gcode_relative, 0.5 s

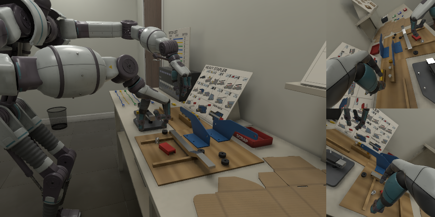R 615 -402 89, 3 1 -100, 99 14 3, 53, tips 21 -3 154, 23 86 154, 9 55 92. L 776 -108 147, -1 1 -100, -58 81 2, 7, tips 21 -39 153, 24 -78 155, 9 -54 93. Camera 534 -1143 385, 14 95 -30, 99 -14 0

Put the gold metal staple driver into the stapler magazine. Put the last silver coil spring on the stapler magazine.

T1 G91 G1 X-0.2 Y-0.8 Z-16.2 A-0.1 B-0.3 C0.0 S38.9
T1 M100 (thumb) 0.0 17.0 -0.3
T1 M100 (index) 0.9 -2.1 -0.2
T2 G91 G1 X16.6 Y-90.4 Z-21.9 A1.6 B1.0 C-10.6 S6.9
